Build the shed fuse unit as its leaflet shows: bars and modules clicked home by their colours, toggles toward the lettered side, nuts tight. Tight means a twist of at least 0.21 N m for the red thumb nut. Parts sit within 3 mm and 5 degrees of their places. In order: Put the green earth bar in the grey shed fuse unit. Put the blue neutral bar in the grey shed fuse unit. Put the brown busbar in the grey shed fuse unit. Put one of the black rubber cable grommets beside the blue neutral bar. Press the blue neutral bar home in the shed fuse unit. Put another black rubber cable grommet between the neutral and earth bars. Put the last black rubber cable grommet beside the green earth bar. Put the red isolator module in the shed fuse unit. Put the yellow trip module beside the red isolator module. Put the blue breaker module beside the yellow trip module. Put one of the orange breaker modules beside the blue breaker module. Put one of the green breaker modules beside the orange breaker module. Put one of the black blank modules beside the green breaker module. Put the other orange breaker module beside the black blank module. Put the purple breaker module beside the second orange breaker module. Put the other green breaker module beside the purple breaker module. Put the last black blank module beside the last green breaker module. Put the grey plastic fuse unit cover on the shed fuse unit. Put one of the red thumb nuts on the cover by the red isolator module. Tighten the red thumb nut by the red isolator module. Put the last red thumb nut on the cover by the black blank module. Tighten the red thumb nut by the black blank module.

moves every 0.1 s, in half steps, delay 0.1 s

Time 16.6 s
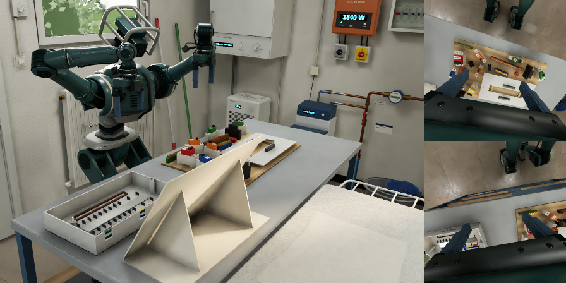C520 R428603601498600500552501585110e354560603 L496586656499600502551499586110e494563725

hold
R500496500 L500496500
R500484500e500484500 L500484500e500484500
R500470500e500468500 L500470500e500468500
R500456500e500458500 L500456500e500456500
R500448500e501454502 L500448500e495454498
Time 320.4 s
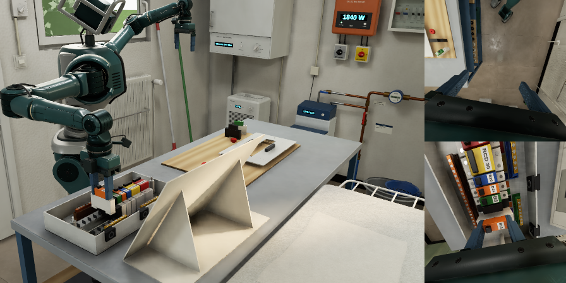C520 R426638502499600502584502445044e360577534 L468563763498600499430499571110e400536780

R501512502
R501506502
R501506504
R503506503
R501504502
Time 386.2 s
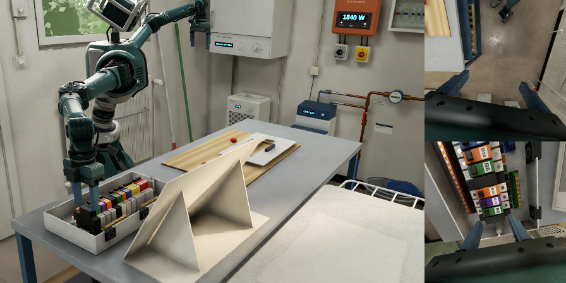C520 R419636491500600501583501444056e392579560 L486563794498600499430499571110e418536811

R527482539
R541494557500500500503e460508513
R553500572e464514512
R560500580502500499495e472510511
R563500587e479508508
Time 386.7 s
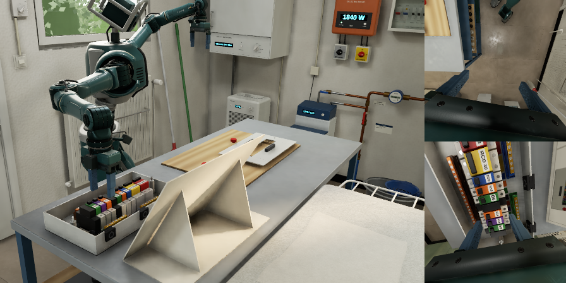C520 R430633506499600501583501444055e383580563 L486563794498600499430499571110e418536811

R566500589e486506508
R564502589e496506501
R566500589e502502499
R563502587e509504496
R565500587502500499497e517502494
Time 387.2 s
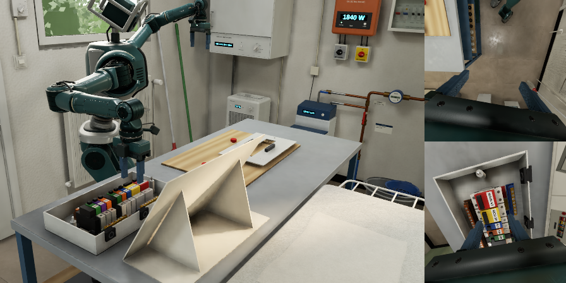C520 R447633529499600501583501444054e382581564 L486563794498600499430499572110e418535811

R567502588502500499507e524500491
R565502587e532498488
R565500587e540498487
R566500589e548498486
R567500588e555494486
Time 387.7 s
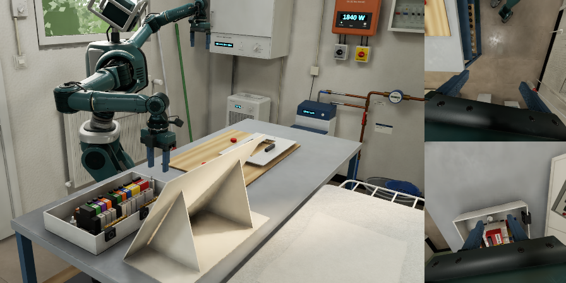C520 R464633551499600501583501444051e391580561 L486563794498600499430499572110e418535811

R563502587500500500503e559492486
R563500587e563490487
R561500588502500499494e571490490
R563500587
R564498585502498499495
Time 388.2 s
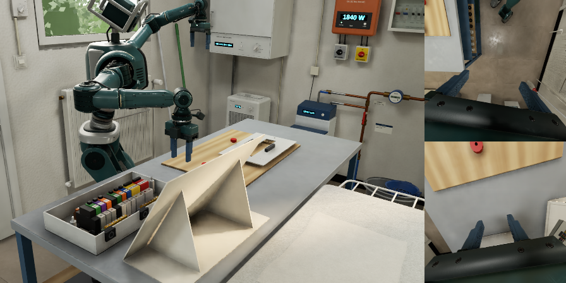C520 R481633575500600501583501444048e409578558 L486563794498600499430499572110e418536811

R562500586500498500500
R565500587
R566500589
R566500589
R565502587e595480530
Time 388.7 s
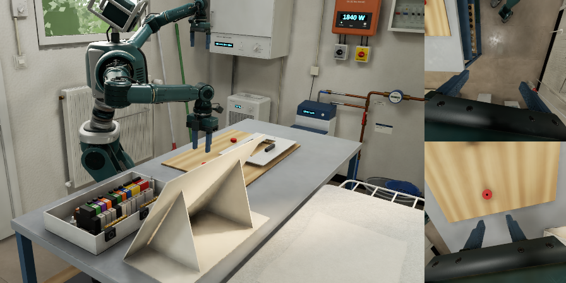C520 R497634597499600501583501445047e434574561 L486563794498600499430499571110e418536811

R566502589500500500503e596480539
R563502587e592482544
R564500589501500497494
R563498587
R565500587502500499495
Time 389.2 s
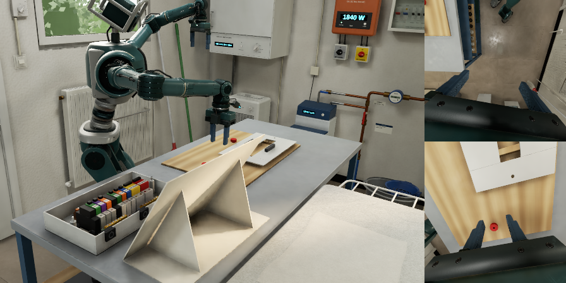C520 R514634620500600501583501445044e458569573 L486563794498600499430499572110e418536811

R564502585500500500500
R563502587
R563504587
R565506587
R565518587
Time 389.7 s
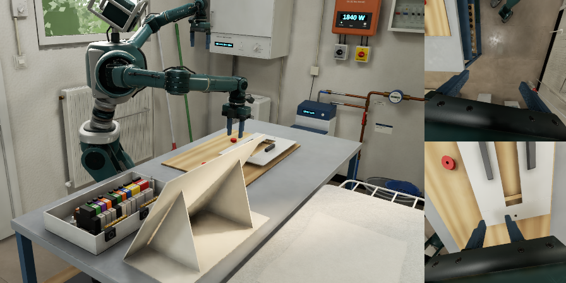C520 R531635643499600501583502445042e477570594 L486563794498600499430499572110e418536811

R562530586500500500503
R556532575
R548528565501500497496
R534516545
R523506526
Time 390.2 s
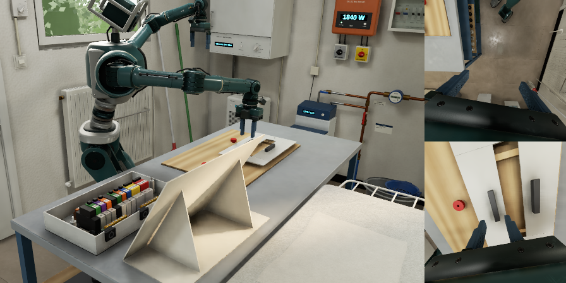C520 R544641662499600502583502445040e487575617 L486563794498600499430499572110e418536811

R512502508
hold
R500500500
hold
hold
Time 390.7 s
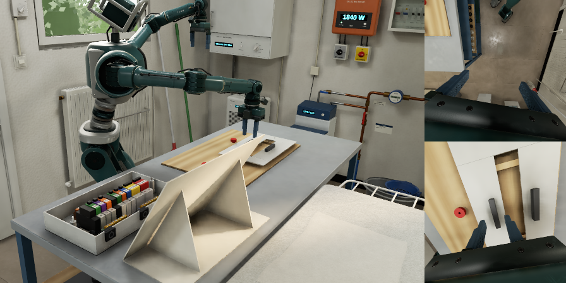C520 R546642663500600502583501445040e487575619 L486563794498600499430499572110e418536811

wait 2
R502502499500500500497
R503508501500500500491
R503516503
R502522506
R501528504500498500500
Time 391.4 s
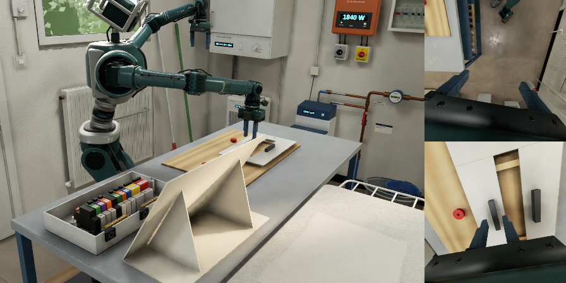C520 R546644664500600502583501445031e488576620 L486563794498600499430499572110e418536811

R503532501
R502530499
R500524500500500500503
R500518500
R500512500500500500496
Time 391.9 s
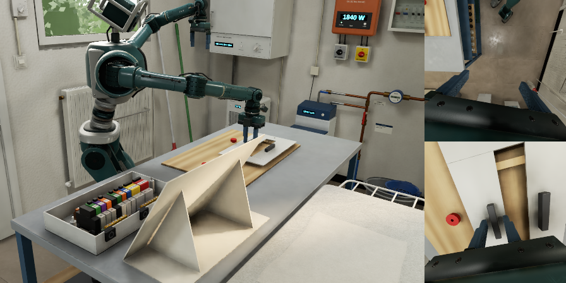C520 R546651664499600502584501445034e488580622 L486563794498600499430499572110e418536811

hold
hold
R500500500500500500470
hold
hold
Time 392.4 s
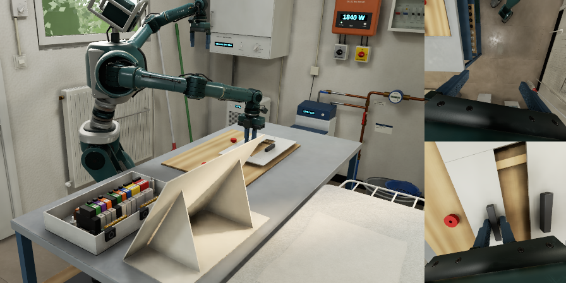C520 R546652664499600502584502445014e488580622 L486563794498600499430499572110e418536811

hold
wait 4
R502496499
R502494499
R500486500
R499480503
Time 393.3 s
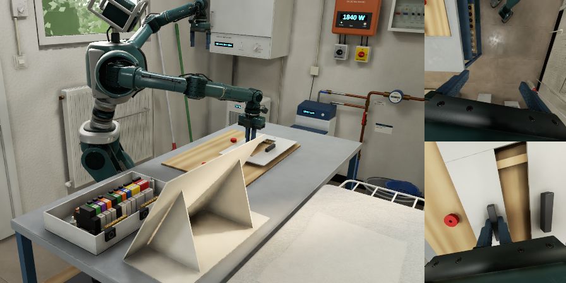C520 R546651663499600502584502445014e488580622 L487563794498600499430499572110e418536811

R501476502
R501476502
R500482500
R500488500
hold
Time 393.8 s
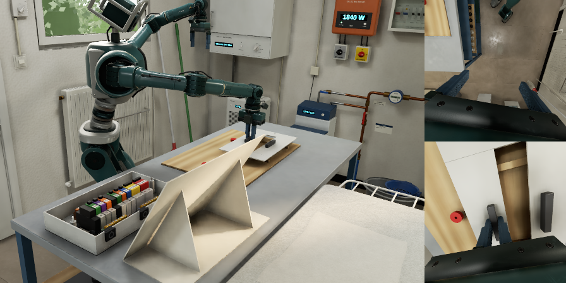C520 R546647664499600502584502445014e488578621 L487563794498600499430499572110e418536811

hold
hold
R500496500
hold
hold
R502498499499500498500
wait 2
R500492500
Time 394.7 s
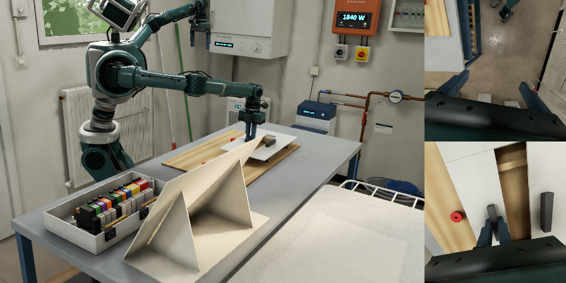C520 R547646664499600502584502445014e488578621 L487563794498600499430499572110e418536811

R500484500
R500470500
R500460500
R495450498
R488446492e497466480
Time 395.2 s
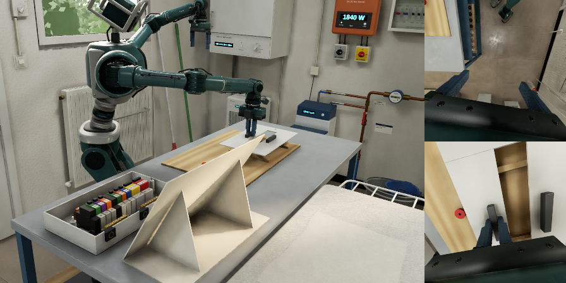C520 R546639664499600502584502445014e488574619 L487563794498600499430499571110e418536811

R475454479e489466459
R460466468
R442480454
R432488444
R426496440
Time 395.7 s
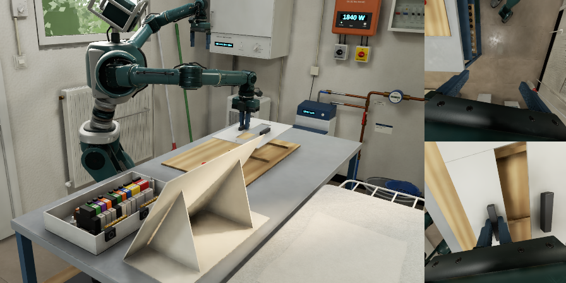C520 R535631654500600502584501445014e482568603 L487563794498600499430499572110e418536811

R424498441498500501500
R425498443
R424496441
R426498440
R425498438
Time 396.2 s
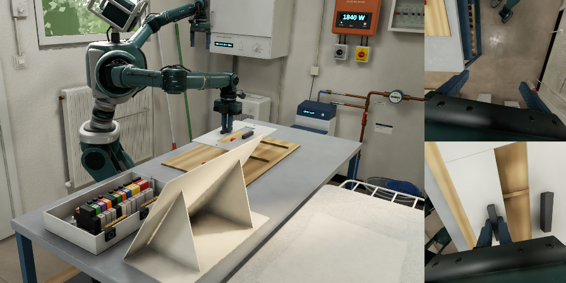C520 R515631639500600501584501445014e468568582 L487563794498600499430499571110e418536811

R425498438
R423498437e424502439
R424498439
R425498438
R430500434
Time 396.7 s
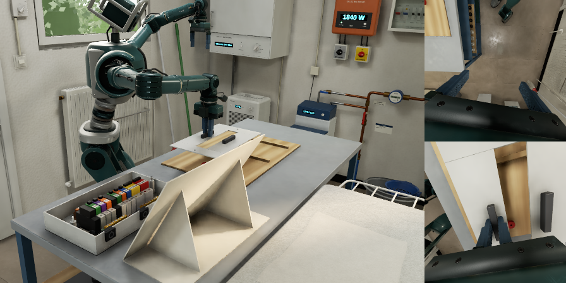C520 R495631623500600502584501445014e447570567 L487563794498600499430499572110e418536811

R435498430
R440498426
R443498423
R445498422
R444498421
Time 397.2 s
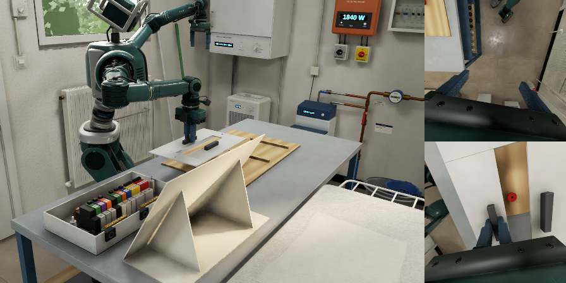C520 R480631604500600502584501445014e421576558 L487563794498600499430499571110e418536811

R447500422
R446498420
R447498422e405522510
R446496420
R449496421
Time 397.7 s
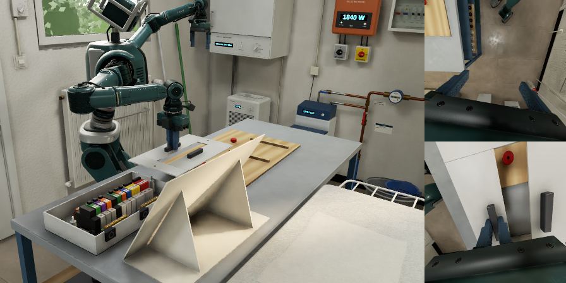C520 R465631583500600502584501446014e396581560 L486563794498600499430499571110e418535811

R449496421
R449498421e434512523
R446498420e441512525
R448498419e447508524
R449496421e455502521
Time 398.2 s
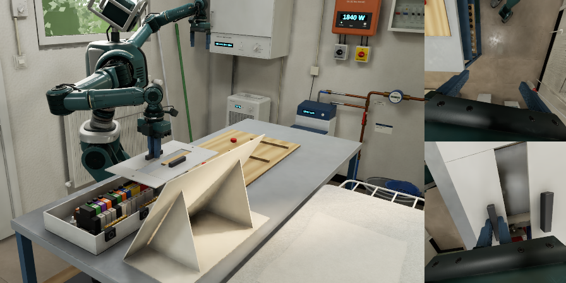C520 R452631562499600502584501446014e379583566 L486563794498600499430499572110e418535811

R448498424e460502519
R448498424e467502519
R444498421e472500517
R444498421e475494514
R444498421e483498511
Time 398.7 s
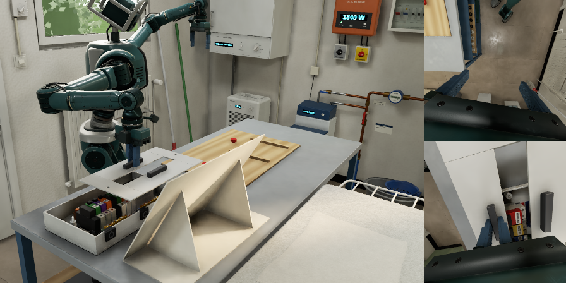C520 R437631541499600502584502445014e370583570 L486563794498600499430499571110e418536811

R447496422e489496506
R448498425e494494502
R453498432e498496501
R464496445
R474500461
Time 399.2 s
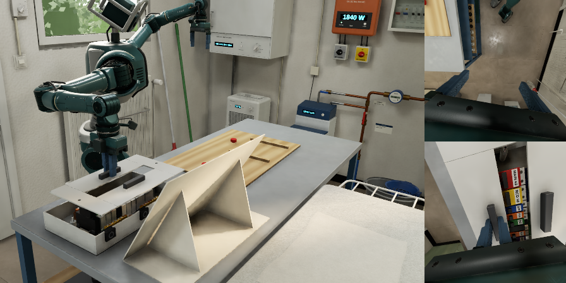C520 R425630523499600502584502445014e369582571 L486563794498600499430499572110e418535811

R488506481
R497508493
R500516500
R500522500
R500522500
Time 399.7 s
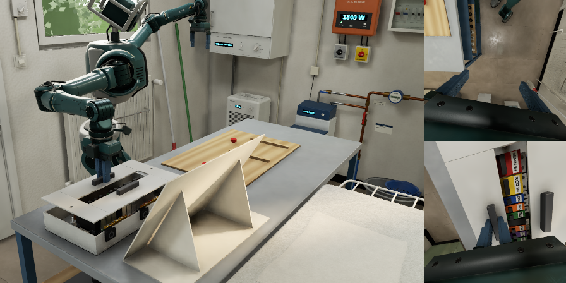C520 R423634520499600501584501445014e369583571 L486563794498600499430499571110e418535811

R500518500
R501512502
R500506500499500498500
R500502500
hold
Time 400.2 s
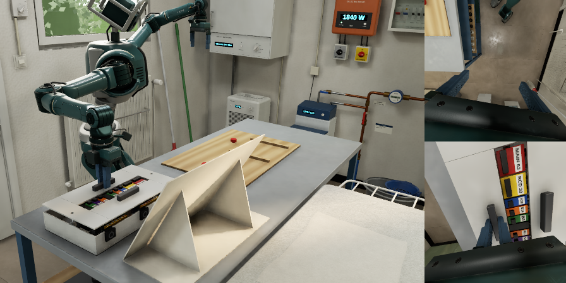C520 R423638520500600501584501445014e369584571 L486563794498600499430499571110e418535811

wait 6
R502500499
hold
R502502499
hold
R500502500
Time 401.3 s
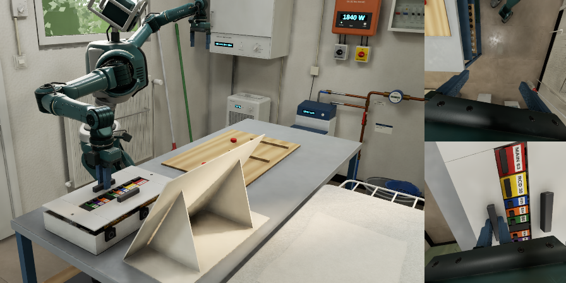C520 R423639520499600502584501445014e370584571 L486563794498600499430499572110e418535811

R500502500e500508500
R500502500e500510500
R500502500
R500502500
R500502500
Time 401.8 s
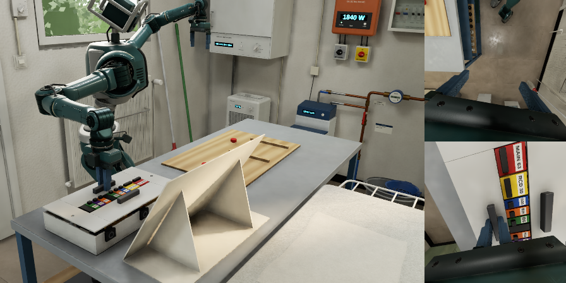C520 R423640520499600501584501445014e370585571 L486563794498600499430499572110e418536811

R500502500
R500502500
hold
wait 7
R500500500
hold
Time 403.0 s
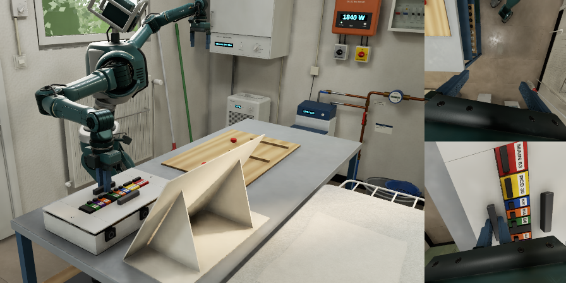C520 R423641520500600501584501445014e370585571 L486563794498600499430499571110e418536811

R500502500
R500504500
R501508502
R501508502
R500508500
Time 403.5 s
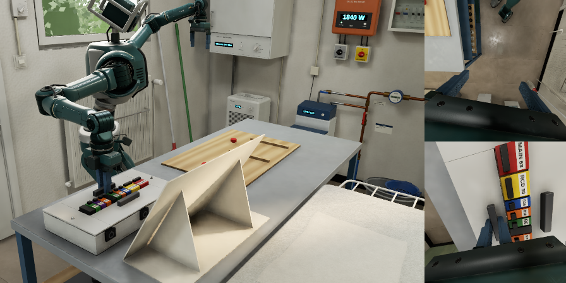C520 R423642520499600501584501445014e370586571 L486563794498600499430499572110e418536811

R502506499
R500508500
R500512500
hold
R500514500
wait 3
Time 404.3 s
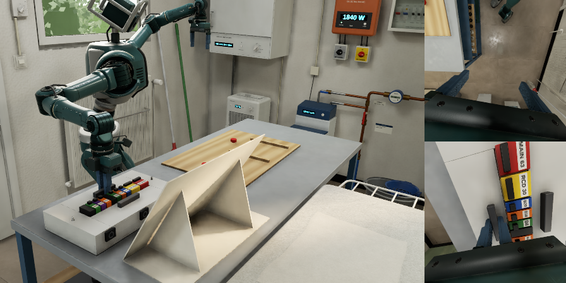C520 R423643520500600501584501445014e370586571 L486563794498600499430500572110e418536811

hold
hold
R500508500
R500506500501500502514
R500504500501500502510
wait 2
R502502499
R502494499
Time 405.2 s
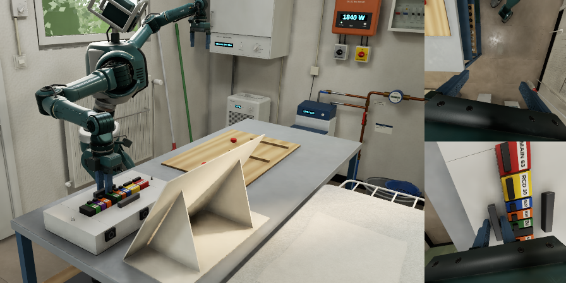C520 R423643520499600502584501445023e370586571 L486563794498600499430499572110e418536811

R502484499
R500464500e498494501
R501448502
R506448511500498500500
R515456522500496500505
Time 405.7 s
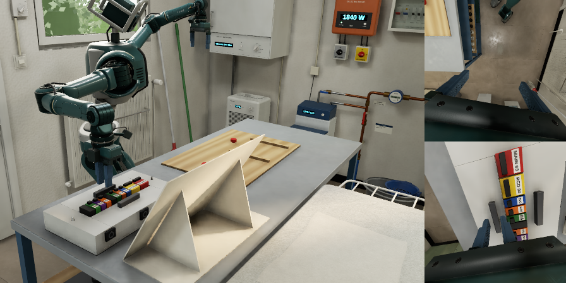C520 R424634521499600501584501446024e370583571 L486563794498600499430499571110e418536811

R528472541500492500500
R540488560500488500500e499504503
R551498579500484500500e501510502
R557500590500482500500e506508498
R561502594502482499500e512504491
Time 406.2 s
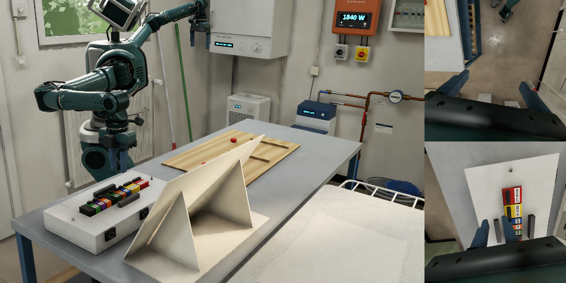C520 R435630537499600501590501456029e369583571 L486563794498600499430499571110e418535811

R561502593502482499500e521504488
R561502593502482499505e528502483
R563500592502482499503e539496479
R561502593501482502500e546498474
R563498594500482500500e556494472
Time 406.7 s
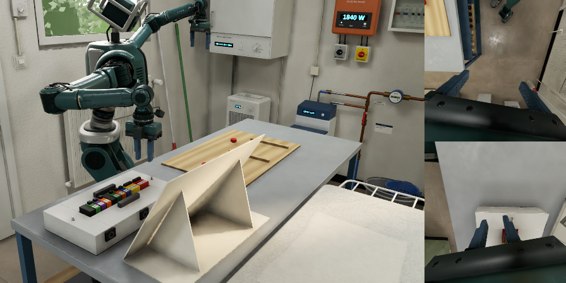C520 R451630561499600501596501471032e378583566 L486563794498600499430499571110e418535811

R561502593502482499500e562494472
R563498594502482499503e575490472
R561500593502482499500e584488474
R561500593502482499500e592484478
R561502593500482500500e602482483
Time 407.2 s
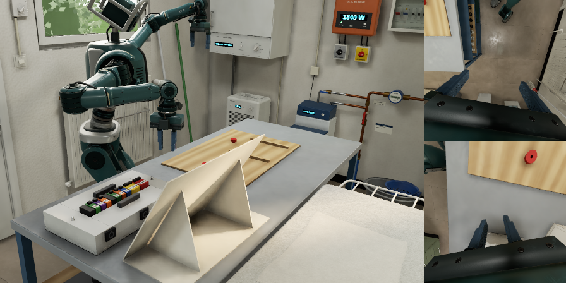C520 R467630585499600501599502487035e398580559 L486563794498600499430499571110e418536811

R563500594500482500504e611478488
R563500592502482499500
R563500592502482499500
R561500594502482499500
R561500594500482500503
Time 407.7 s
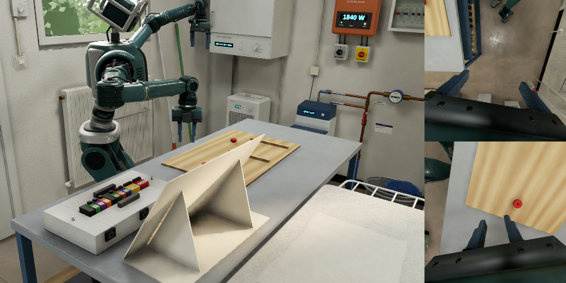C520 R483630610498600501600502503039e429574560 L486563794498600499430499572110e418536811

R563500594500482500500
R563500594502482499500e612476552
R563500594501482497500e603476557
R563498594501482497503e598480566
R561500593500482500500e588488569
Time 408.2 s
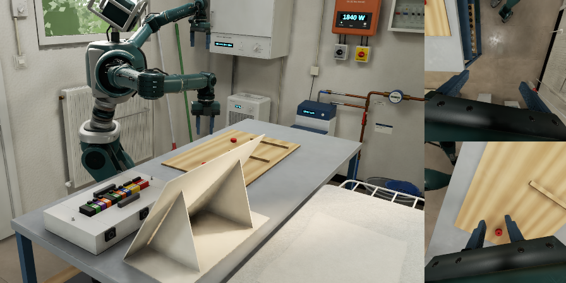C520 R500630634498600500598502519045e458568574 L486563794498600499430499572110e418535811

R563500592502482499500e583490578
R562502590502482499500
R560500591502482499503
R561500593499482498500
R561500593499482498500
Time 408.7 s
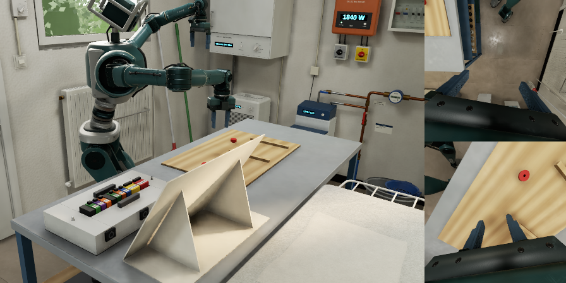C520 R516630658498600500594502535048e478567596 L486563794498600499430499572110e418536811

R559506589502482499500
R554512580502484499500
R544526565501488497500
R533540547499490498505
R520550525
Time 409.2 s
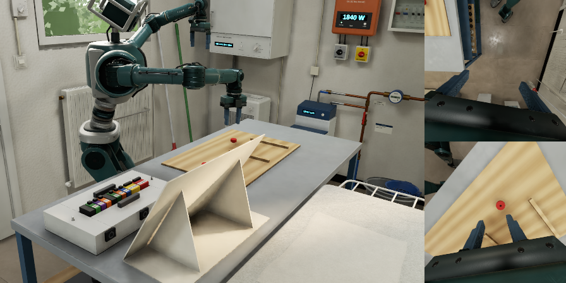C520 R528635677498600500588502547052e487571618 L486563794498600499430499572110e418536811

R510550509
R504538500501500497497
R502524499
R499510498500500500500
hold
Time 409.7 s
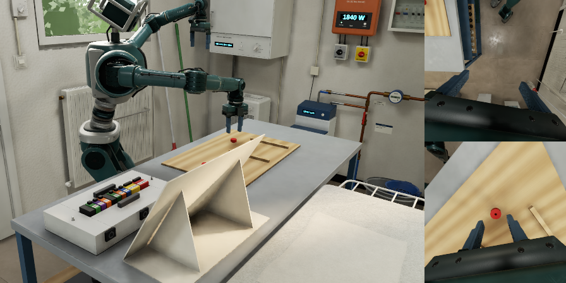C520 R530644678498600500588501548050e488575620 L486563794498600499430499572110e418536811

R500500500
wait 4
R500506500500498500500
R500514500500498500495
R501526502500496500500
R501536504500494500497
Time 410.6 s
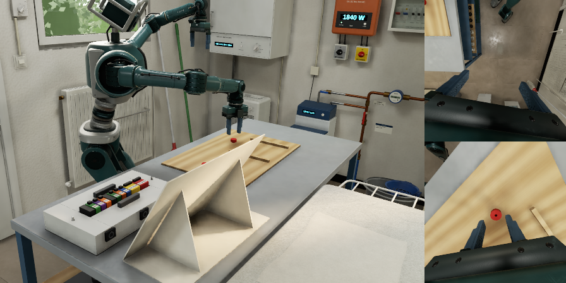C520 R530647679498600500587501549045e488576620 L486563794498600499430499572110e418536811

R501542504500492500500
R501540502500492500500
R500530500500494500500
R501518502500496500500
R501508502
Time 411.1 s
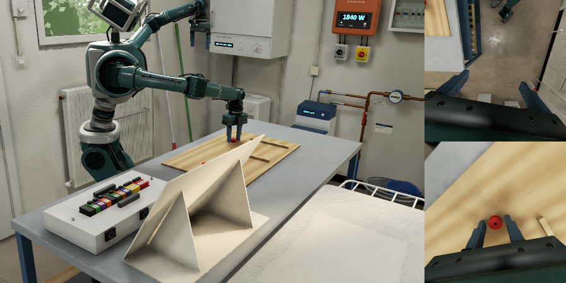C520 R530655679498600500584502554042e488581622 L486563794498600499430499572110e418536811

R500504500500500500503
hold
hold
R500500500500500500495
hold
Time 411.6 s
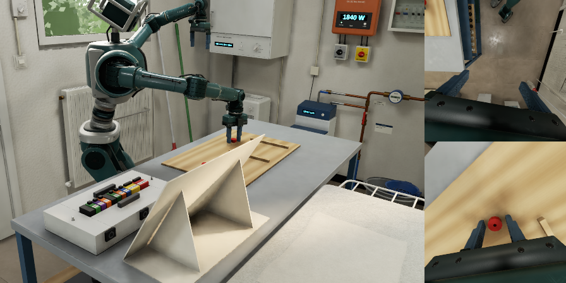C520 R530656679498600500584502554042e488581623 L486563794498600499430499572110e418536811

hold
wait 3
R500500500500500500480
hold
hold
hold
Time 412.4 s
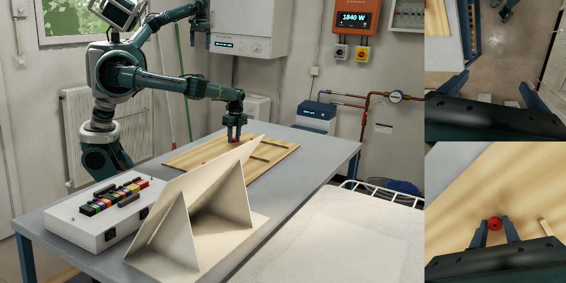C520 R530656679498600500584502554028e488581623 L486563794498600499430499572110e418536811

hold
hold
R500500500500500500490
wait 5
R500492500
R500482500
R499464498
R498448494e499466485
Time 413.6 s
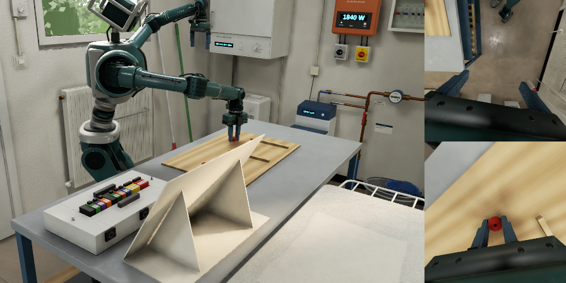C520 R530652679498600500584502554027e488579622 L486563794498600499430499571110e418536811

R491432482
R480428465500498500500
R468428444
R459436426
R453452415501498502500
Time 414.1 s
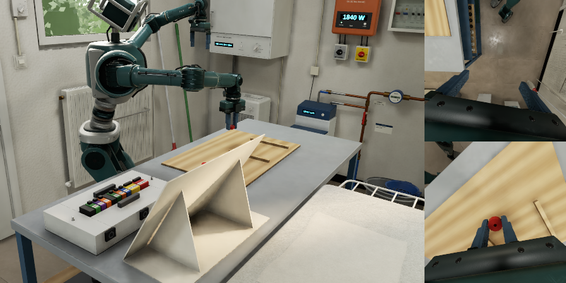C520 R524634668499600500583501555027e484569607 L486563794498600499430499572110e418536811

R450472414
R450486412499498503500
R451494410
R452500411498498501500
R451502410
